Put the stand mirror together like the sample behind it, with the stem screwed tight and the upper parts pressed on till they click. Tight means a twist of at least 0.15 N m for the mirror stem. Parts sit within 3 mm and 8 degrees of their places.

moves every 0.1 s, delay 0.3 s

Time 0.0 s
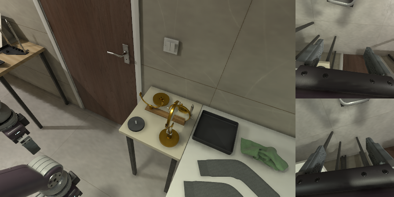C548 R440664286500600500417500556094e417559242 L391646326500600500418500557094e343556291

hold
R499497500 L500497499
R499491500e500492500 L500491499e500492500
R500483499e500483501 L499483500e500483500
R500477499e500478500 L499477500e500478500
R499474499e499478497 L499474499e499477499
R499473500e499477497 L500473499e499476499
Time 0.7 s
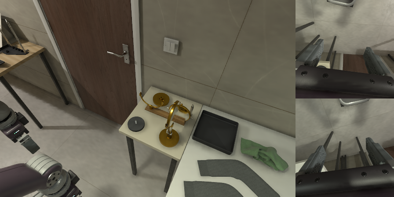C548 R440661286500600500417500556094e416558241 L391644326500600500418500557094e343555291

R500475500e500477499 L500475499e500476500
R500478500e501477501 L499478500e500478500
R500478500e500478501 L499478500e500478500
R499478499e500478500 L500478500e500478500
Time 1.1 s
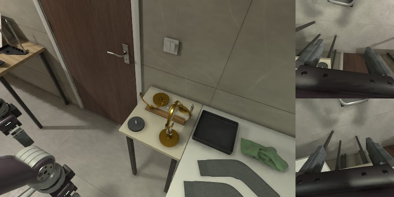C548 R440650286500600501417500556094e416549240 L391632326500600500418500557094e342545290

R499480499e501479501 L500481499e501480501
R499487499e502482504 L499487499e502482501
hold
R500499500
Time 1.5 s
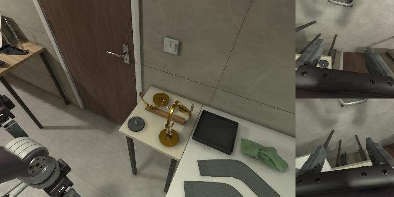C548 R440641286500600500417500556094e416539241 L391623326500600500418500557094e342535290

L500499500
hold
hold
B501500501
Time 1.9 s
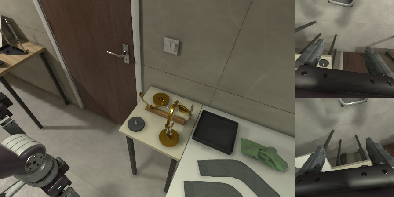C548 R440639286500600500417500556094e417534242 L391621326499600499418500557094e343531291

B506498507
B515495517
B526493528
B536491537
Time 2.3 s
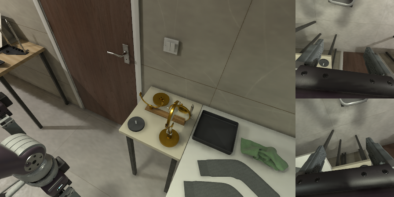C548 R440639287500600501417500556094e417534242 L391621326500600500418500557094e343531291

B544488546
B551486555
B557486562
B562485567
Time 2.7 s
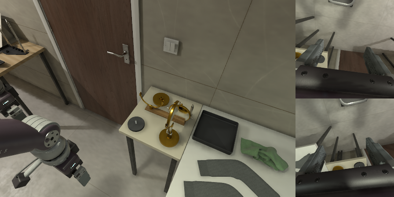C548 R445639301500600501412500548094e425535253 L393621337500600500413500549094e348531296

B565484569
B567484571
B567484572
B566484571
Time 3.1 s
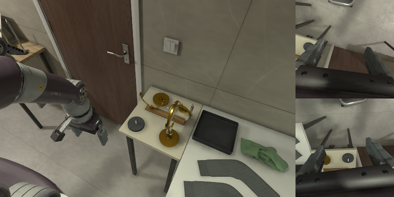C548 R452639333500600501405500531094e440534280 L394621358500600500405500532094e356531309

B563485567
B558486562
B551487555
B544488547
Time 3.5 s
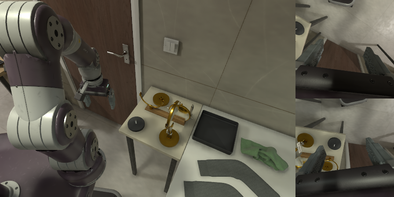C548 R452639371500600500401500510094e452534316 L391621383500600499401500511094e364531327

B536490538
B527493529
B517495519
hold
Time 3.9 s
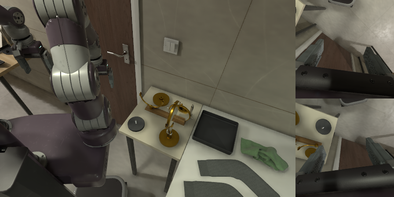C548 R447639398500600500400500495094e455534345 L384621401500600499400500496094e367531341

hold
hold
R510507504500500500486 B500500500
R521518514e501504524
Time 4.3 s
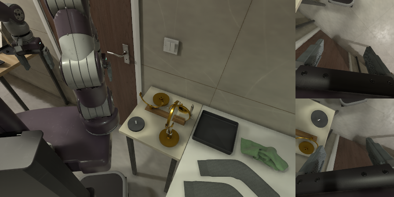C548 R445639406500600500400500490094e455534356 L382621406500600499400500491094e367531346

R530525520e505508532
R536529522e509512536
R539530520e513516537
R540530519e517518536
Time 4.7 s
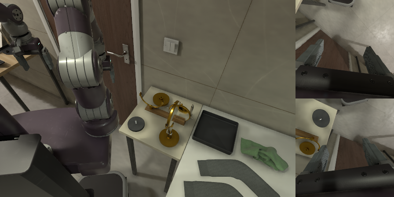C548 R450644409500600500400499490080e456535361 L382621405500600500400500491094e367530347

R540530520e520521535
R539530521e522523534
R538530521
R539531521
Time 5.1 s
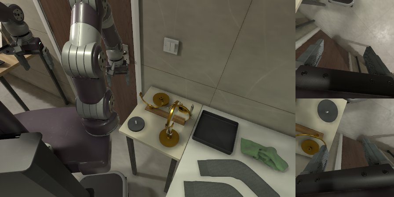C548 R467657418499600499400499490080e461542377 L382621405500600499400500491094e367530347

R539531520
R539530520
R539530520
R539530521
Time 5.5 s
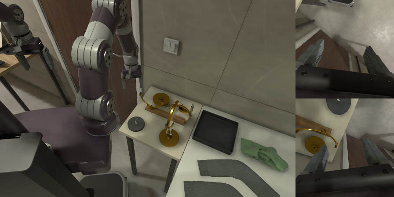C548 R483670427499600499400499490080e472553391 L382621405500600499400500491094e367531347

R539530521
R539530521
R539530521
R538531520
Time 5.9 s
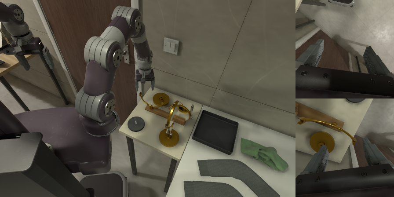C548 R500683436499600499400499490080e483567401 L382621405500600499400500491094e367531347

R536532519
R532534518
R522532512
R510528505
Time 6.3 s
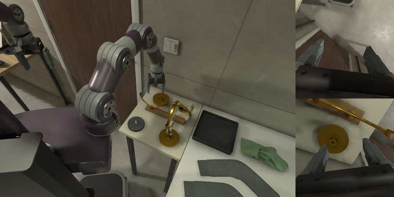C548 R516697445499600499400499490080e493584406 L382621405500600499400500491094e367531347

R503515501
hold
R500499500
hold
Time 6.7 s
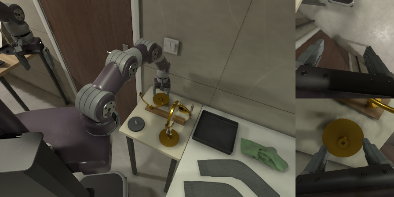C548 R524710449499600499400499490080e499602409 L382621405500600499400500491094e367531347

hold
hold
hold
R499497499
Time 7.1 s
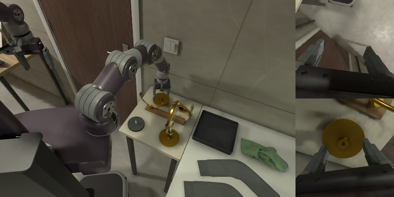C548 R524711449500600500400500490080e499603409 L382621405500600499400500491094e367531347

hold
R498497499
hold
R499499499
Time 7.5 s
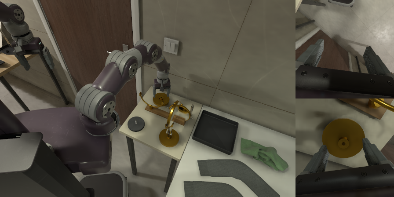C548 R524710449500600500400500490080e499603409 L382621405500600499400500491094e367531347

hold
R501503498
R503509498
R503514498
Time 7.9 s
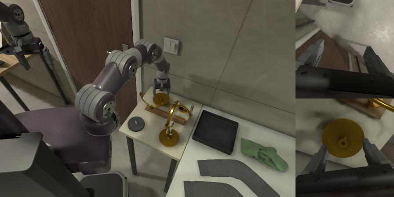C548 R524710449500600500400500490080e499603409 L382621405500600499400500491094e367531347

R501515499
R500510500
R499504499
hold
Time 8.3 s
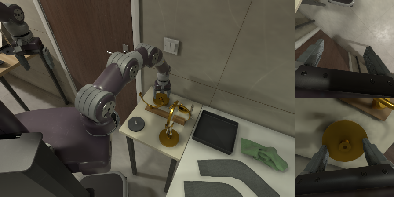C548 R525715449500600500400500490080e500607409 L382621405500600499400500491094e367531347

hold
hold
R500499499500500500460
R500499499500500500460
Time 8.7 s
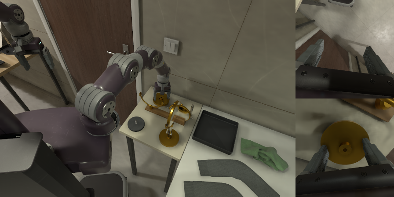C548 R525717449500600500400500490080e500610409 L382621405500600499400500491094e367531347

R499498499500500500460
R499498499500500500460
hold
hold
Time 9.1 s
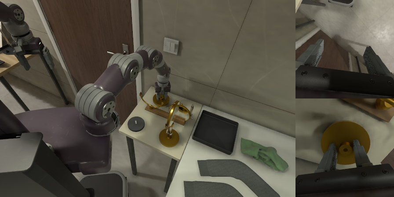C548 R526717449500600500400500490029e500610409 L382621405500600499400500491094e367531347

R499494500
R499485500
R499478499
R499477498
R500483499
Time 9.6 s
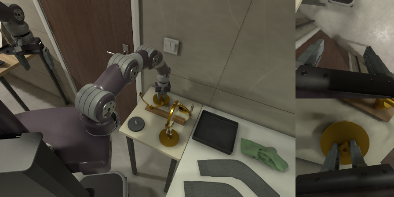C548 R525717449500600500400500490027e500609409 L382621405500600499400500491094e367531347

hold
R499497499
hold
R499498499
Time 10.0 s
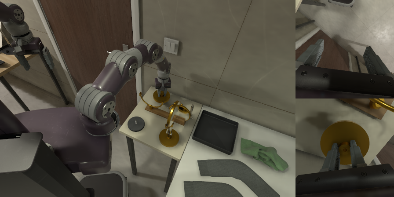C548 R525708449500600500400500490027e500602408 L382621405500600499400500491094e367531347

R499492499
R499479499
R498465498
R496455495
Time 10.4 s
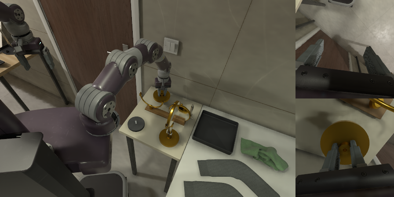C548 R526708449500600500400500490027e499601408 L382621405500600499400500491094e367531347

R490455487
R482460477
R475472468
R471484463
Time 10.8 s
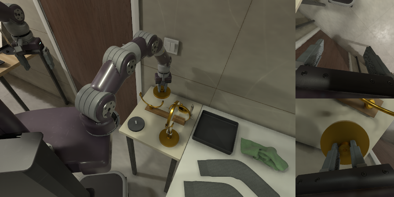C548 R525696448500600500400500490027e498590407 L382621405500600499400500491094e367531347

R468494460
R468499459
R468500458
R467500458
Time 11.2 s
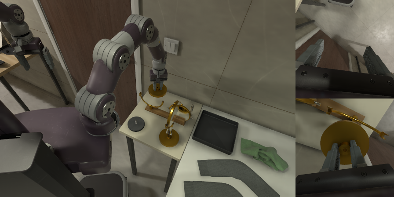C548 R515684437501600501400501490027e493573400 L382621405500600499400500491094e367531347

R467500458
R467501458
R470507461
R474519466
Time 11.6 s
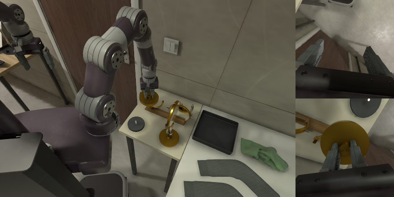C548 R502685420501600501400501490027e487565394 L382621405500600499400500491094e367531347

R481527475e503520515 Le500501500
R490527486e506524519
R496520495e506519514
hold
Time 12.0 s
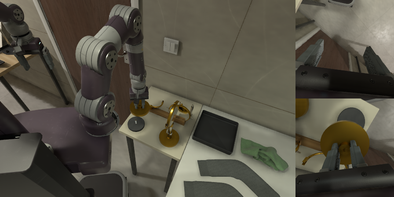C548 R489689404500600500400500490027e483564392 L382621405500600499400500491094e367531347

hold
R499498498
hold
hold
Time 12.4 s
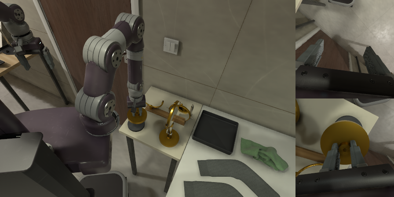C548 R487698401500600500400500490027e485572398 L382621406500600499400500491094e367531347

hold
hold
R500499500
hold
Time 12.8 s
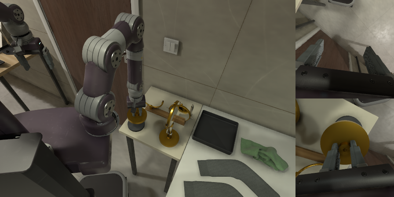C548 R487698401500600500400500490027e485572398 L382621405500600499400500491094e367531347

hold
hold
R497509496
R494519494
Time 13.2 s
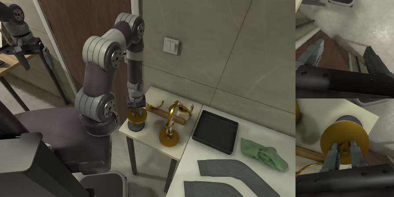C548 R487698401500600500400500490027e485572398 L382621405500600499400500491094e367531347

R493521495
R495517496
R497514497
R498512498
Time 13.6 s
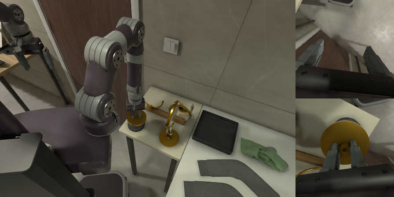C548 R485704400500600500400500490027e486576400 L382621405500600499400500491094e367531347

R499506499
hold
R500499499
hold
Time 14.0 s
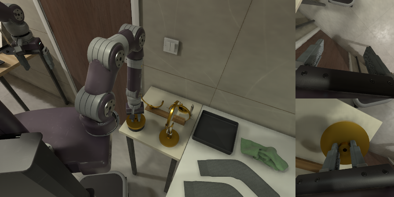C548 R484710399500600500400500490027e486583403 L382621405500600499400500491094e367531347

R500500499
R499507499
R499514499
R499515499
R500511499
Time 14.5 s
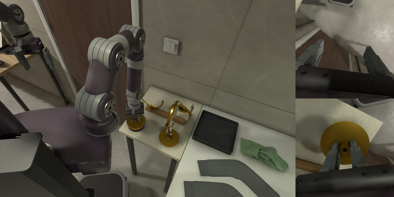C548 R485710399500600500400500490027e486584403 L382621405500600499400500491094e367531347

R500505499501500500500
hold
hold
hold
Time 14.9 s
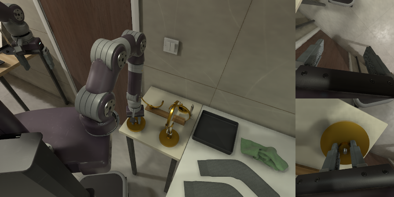C548 R485717399500600500400500490027e487590404 L382621405500600499400500491094e367531347

hold
R499499499500500500523
hold
hold
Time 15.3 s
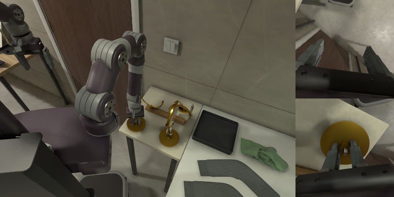C548 R485717399500600500400500490027e487591404 L382621405500600499400500491094e367531347

hold
R500491499500501500500
R501476500500502500500
R506463503500504500500
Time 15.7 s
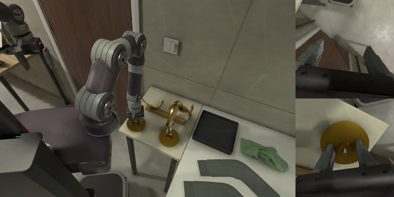C548 R485717399500600500400500490050e487591404 L382621405500600499400500491094e367531347

R515456507500505500500
R520460510500505500500
R522473511500504500500e510475492 Le500501500
R523484511499503500500e516486503 Le500502500
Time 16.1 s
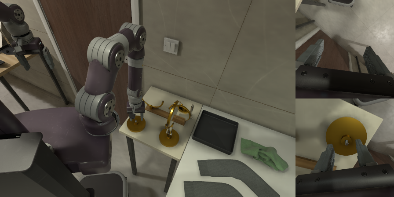C548 R486706400500600500400500494050e487582402 L382621405500600499400500491094e367531347

R523488512499503500500e519489509 Le500502499
R528488514500504500500
R537488519500505500500
R546488521501505500500
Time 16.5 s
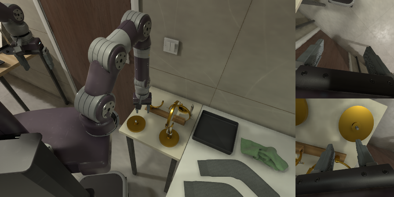C548 R496695405500600500400500500050e491570398 L382621405500600499400500491094e367531347

R550487520501505500500
R552487516500505499500
R554487512500505499500
R554487506500505499500
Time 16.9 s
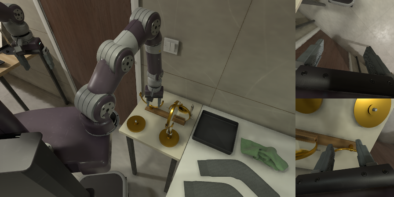C548 R513690413499600501400499507050e499567396 L382621405500600499400500491094e367531347

R554487500500505499500
R554487496500505499500
R554487494500506499500
R554492493500506499500
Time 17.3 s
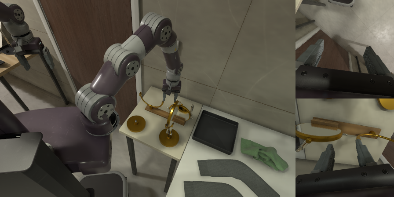C548 R536685417499600500401499514050e508569392 L382621405500600499400500491094e367531347

R551503493500506499500
R541515494500506499500
R523525496500505499500
R509524498500503498500
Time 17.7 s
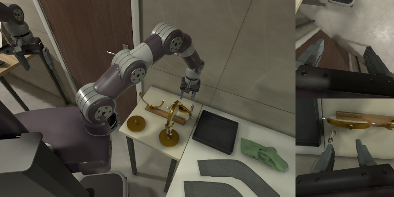C548 R559681414499600500402499522050e517575386 L382621405500600499400500491094e367531347

R501513499
hold
hold
hold
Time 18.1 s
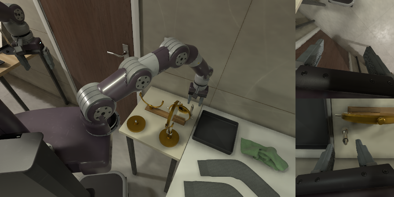C548 R569690413499600500404499528050e524588385 L382621405500600499400500491094e367531347

hold
R499510499
R498521499
R498530498
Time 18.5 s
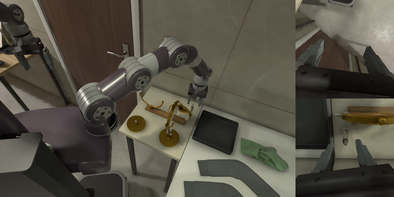C548 R569690413500600500404500528050e524588385 L382621405500600499400500491094e367531347

R499534499
R499532499
R498527498
R499521498501501500500
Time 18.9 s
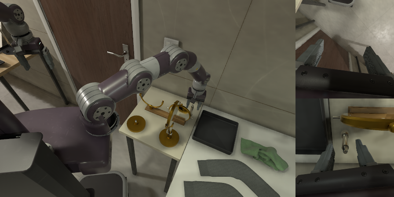C548 R568700413500600500404500528050e525595386 L382621405500600499400500491094e367531347

R499516499
R499508499
hold
hold
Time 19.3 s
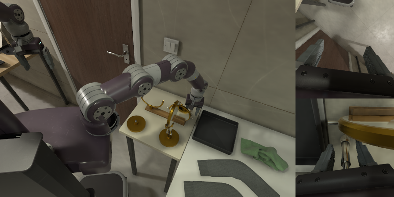C548 R568711413499600500404499529050e526606386 L382621405500600499400500491094e367531347

hold
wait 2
R498498499
hold
hold
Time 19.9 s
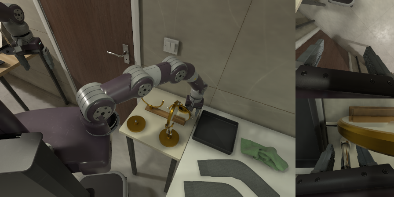C548 R568713413500600501404499529050e526608386 L382621405500600499400500491094e367531347

hold
R499499499500500500460
R499499499500500500460
R499499499500500500464
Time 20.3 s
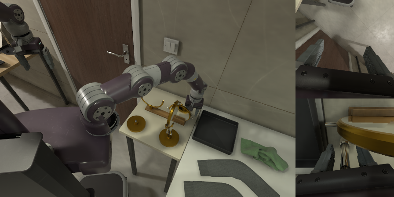C548 R568712413500600501404499529050e526607386 L382621405500600499400500491094e367531347

hold
hold
hold
R499494499
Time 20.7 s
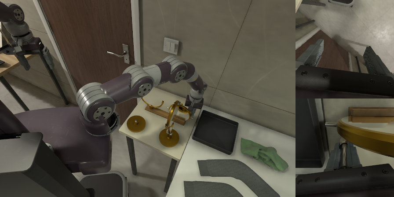C548 R568713413500600500404499529015e526608386 L382621405500600499400500491094e367531347

R500485499
R500478500
R499477500
R499483499
R499491499
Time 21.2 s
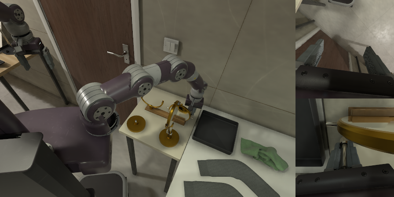C548 R568710413500600500404500529015e526605386 L382621405500600499400500491094e367531347

hold
hold
hold
R496486502500491499500
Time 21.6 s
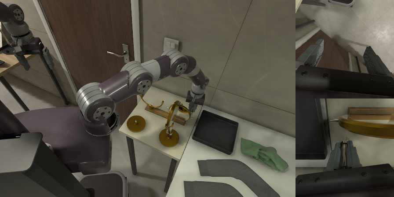C548 R568704413500600500404499529015e525599386 L382621405500600499400500491094e367531347

R490475506500481499500
R476476516500475500500
R463486525500472501500
R457492529500471501500
